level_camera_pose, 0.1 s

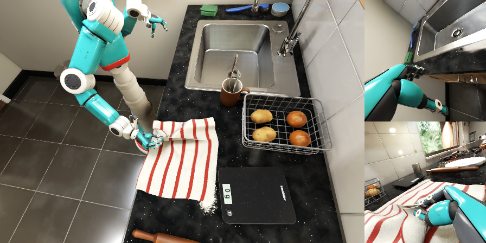R -131 570 232, 93 33 19, 22 -6 -97, 0, tips 10 20 82, 15 29 81, 3 31 83, -8 28 80, -18 30 72. L -155 496 756, 0 100 0, -82 0 -58, 63, tips 10 8 81, 14 -69 82, 3 -70 83, -8 -70 80, -19 -69 68. Camera 625, -8 88 47, 100 9 0
R467643308593533519522494403000t500500500i500500500m500500500r500500500l500500500 L461624439500600500418500442063t500500500i500500500m500500500r500500500l500500500

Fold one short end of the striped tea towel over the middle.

R463645306594531513516493402000t501513495i498495498m500496498
